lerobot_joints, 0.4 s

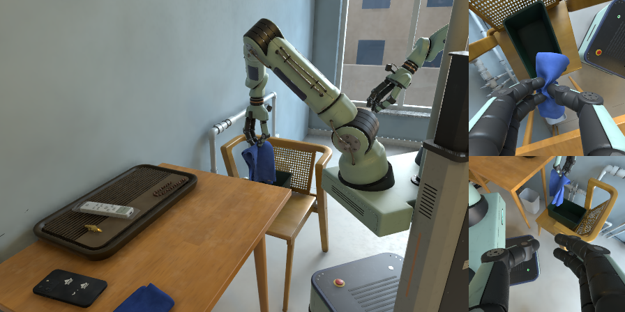R joints -11 -7 -5 141 14 46 -13, 361 -94 973, 12 61 -78, 97 -23 -3, 26, tips 0 -25 176, 15 23 178, -15 24 178. L joints 37 30 34 108 -63 64 30, 543 364 815, 0 0 -100, -90 -43 0, 1, tips 0 12 175, 15 -12 177, -15 -12 177. Torso joints 400. Camera -782 873 1384, 87 -26 -41, -30 -95 -4
{"right_j1.pos": -10.9, "right_j2.pos": -7.5, "right_j3.pos": -4.9, "right_j4.pos": 141.3, "right_j5.pos": 14.0, "right_j6.pos": 46.4, "right_j7.pos": -12.6, "right_grip.pos": 17, "right_thumb_x.pos": 0.0, "right_thumb_y.pos": -25.2, "right_thumb_z.pos": 176.5, "right_index_x.pos": 15.2, "right_index_y.pos": 23.4, "right_index_z.pos": 177.8, "right_middle_x.pos": -15.2, "right_middle_y.pos": 23.7, "right_middle_z.pos": 178.3, "left_j1.pos": 37.5, "left_j2.pos": 29.6, "left_j3.pos": 33.6, "left_j4.pos": 107.5, "left_j5.pos": -63.3, "left_j6.pos": 63.8, "left_j7.pos": 30.3, "left_grip.pos": 1, "left_thumb_x.pos": 0.0, "left_thumb_y.pos": 11.7, "left_thumb_z.pos": 175.1, "left_index_x.pos": 15.2, "left_index_y.pos": -12.3, "left_index_z.pos": 177.2, "left_middle_x.pos": -15.2, "left_middle_y.pos": -11.9, "left_middle_z.pos": 176.7, "t1.pos": 399.5}

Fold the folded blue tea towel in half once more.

{"right_j1.pos": -10.9, "right_j2.pos": -7.5, "right_j3.pos": -4.8, "right_j4.pos": 141.3, "right_j5.pos": 14.0, "right_j6.pos": 46.4, "right_j7.pos": -12.4, "right_grip.pos": 17, "right_thumb_x.pos": 0.0, "right_thumb_y.pos": -25.1, "right_thumb_z.pos": 176.5, "right_index_x.pos": 15.2, "right_index_y.pos": 23.5, "right_index_z.pos": 177.7, "right_middle_x.pos": -15.2, "right_middle_y.pos": 24.0, "right_middle_z.pos": 178.4, "left_j1.pos": 46.9, "left_j2.pos": 26.9, "left_j3.pos": 38.4, "left_j4.pos": 112.2, "left_j5.pos": -64.3, "left_j6.pos": 61.9, "left_j7.pos": -1.9, "left_grip.pos": 0, "left_thumb_x.pos": 0.0, "left_thumb_y.pos": 4.8, "left_thumb_z.pos": 172.2, "left_index_x.pos": 15.2, "left_index_y.pos": -6.3, "left_index_z.pos": 175.1, "left_middle_x.pos": -15.2, "left_middle_y.pos": -6.9, "left_middle_z.pos": 175.7, "t1.pos": 399.3}
